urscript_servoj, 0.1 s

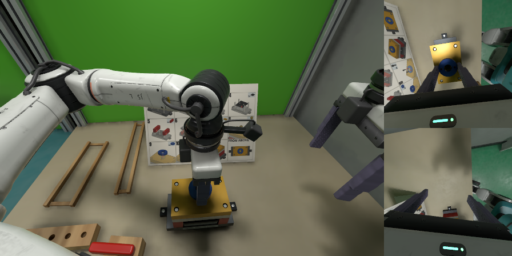R joints 112 38 -96 97 -72 95 -41, 461 -170 221, 0 0 -100, -99 -16 0, 128. L joints 92 32 -83 120 -85 96 25, 349 91 137, 0 0 -100, -90 -44 0, 60. Torso joints 378. Base. Camera 149 32 507, 71 29 -64, 38 -93 0
servoj([1.9473, 0.6600, -1.6743, 1.6852, -1.2599, 1.6648, -0.7112]) # right
rq_move(0) # right
servoj([1.6026, 0.5587, -1.4524, 2.1022, -1.4777, 1.6728, 0.4344]) # left
rq_move(136) # left
set_torso([0.378])
set_base([0.000, 0.000, 0.0000])

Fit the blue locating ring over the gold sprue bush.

servoj([1.5868, 0.5608, -1.4659, 2.1031, -1.4999, 1.6614, 0.4319]) # left
rq_move(156) # left
